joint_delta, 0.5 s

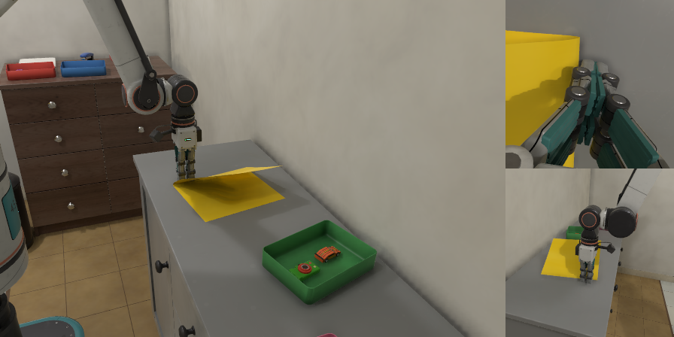R joints -2 50 160 0 89 2, 584 20 18, 1 0 -100, 1 100 0, 0. Torso joints 115. Camera 314 -1028 580, 37 81 -45, 92 -40 4

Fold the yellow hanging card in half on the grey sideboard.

R501499496502504489501
